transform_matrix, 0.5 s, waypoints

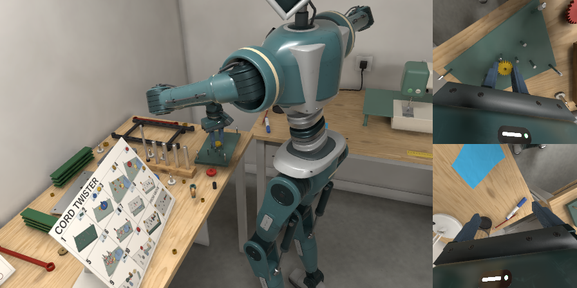R 274 -332 150, 0 0 -100, 0 100 0, 110. L 371 46 51, 0 0 -100, 31 95 0, 28. Base. Camera -526 931 869, 60 -58 -55, -73 -68 -7
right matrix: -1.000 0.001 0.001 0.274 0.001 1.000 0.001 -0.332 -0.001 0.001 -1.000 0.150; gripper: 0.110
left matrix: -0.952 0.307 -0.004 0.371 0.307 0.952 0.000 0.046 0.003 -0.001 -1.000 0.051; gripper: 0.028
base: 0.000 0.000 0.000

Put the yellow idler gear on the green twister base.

left matrix: -0.952 0.307 -0.004 0.370 0.307 0.952 0.000 0.047 0.003 -0.002 -1.000 0.042; gripper: 0.023
